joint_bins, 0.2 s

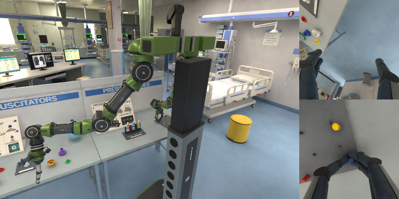R joints 12 12 60 -41 -76 -78, 483 -379 787, 0 0 -100, 22 98 0, 2, tips 0 -10 144, 12 8 146, -12 10 146. L joints 63 33 61 -27 -97 -37, 320 820 987, 18 44 -88, -89 -30 -34, 126, tips 0 75 145, 12 -73 147, -12 -73 147. Torso joints 771. Base. Camera -603 794 1717, 67 -63 -39, -68 -73 2

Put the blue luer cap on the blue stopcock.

128 128 128 128 128 128 0 128 129 128 128 128 128 128 128 128 128 128 128 128 128 128 255 128 128 128 128 128 128 128 128 128 128 128 128 128
